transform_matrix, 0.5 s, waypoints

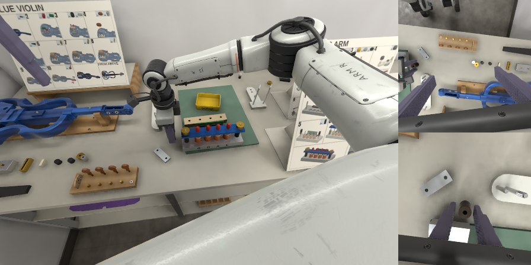R 502 -60 30, 0 0 -100, 97 -24 0, 39. L 483 219 346, 0 0 -100, 0 100 0, 128. Base. Head -22 53. Camera 139 -28 511, 56 -22 -80, -37 -93 0
right matrix: 0.244 0.970 -0.001 0.502 0.970 -0.244 0.001 -0.060 0.000 -0.001 -1.000 0.030; gripper: 0.039
left matrix: -1.000 -0.001 0.000 0.483 -0.001 1.000 0.000 0.219 0.000 0.000 -1.000 0.346; gripper: 0.128
base: 0.000 0.000 0.000
head: -0.382 0.925

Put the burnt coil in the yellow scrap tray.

right matrix: 0.244 0.970 -0.002 0.502 0.970 -0.244 0.000 -0.060 0.000 -0.002 -1.000 0.039; gripper: 0.019
